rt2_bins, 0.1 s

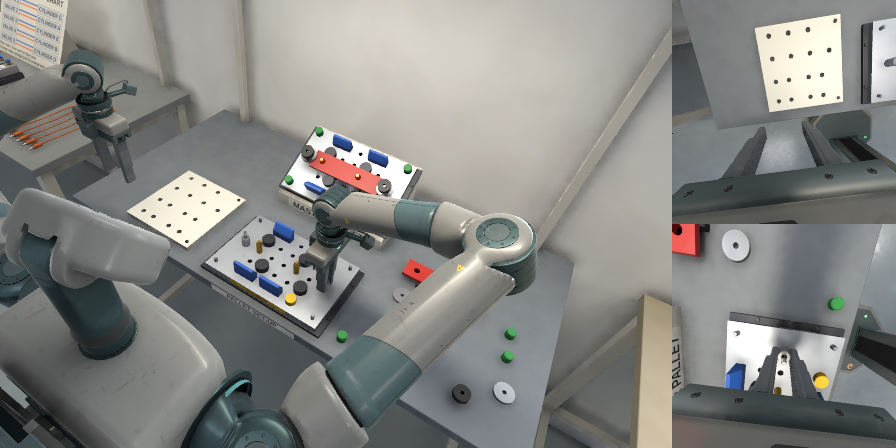R 499 -72 48, 0 0 -100, -100 -1 0, 21. L 399 493 186, 0 0 -100, 0 -100 0, 66. Base. Camera -45 -347 867, 64 31 -71, 52 -85 9

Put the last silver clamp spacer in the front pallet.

0 128 128 128 128 128 128 255 128 128 128 128 128 128 124 128 128 128
